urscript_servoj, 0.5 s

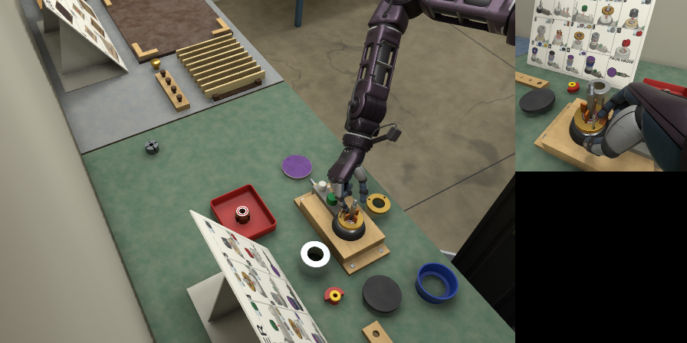R joints 64 76 -105 112 36 -8 84, 423 -214 85, -1 59 -81, 100 2 0, 19, tips 13 17 104, 13 62 105, 5 36 63, -8 34 56, -18 33 50. Torso joints 796. Base. Camera 873 152 861, -31 -54 -78, -87 50 0
servoj([1.1251, 1.3248, -1.8359, 1.9518, 0.6229, -0.1334, 1.4647])
rq_move(194)
set_thumb([0.013, 0.017, 0.104])
set_index([0.013, 0.062, 0.105])
set_middle([0.005, 0.036, 0.063])
set_ring([-0.008, 0.034, 0.056])
set_little([-0.018, 0.033, 0.050])
set_torso([0.796])
set_base([0.000, 0.000, 0.0000])

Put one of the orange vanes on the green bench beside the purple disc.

servoj([1.1582, 1.3315, -1.8624, 1.9612, 0.6465, -0.1354, 1.4491])
set_thumb([0.013, 0.017, 0.105])
set_middle([0.005, 0.037, 0.062])
set_ring([-0.008, 0.033, 0.055])
set_little([-0.018, 0.034, 0.050])
set_base([0.000, 0.000, -0.0001])
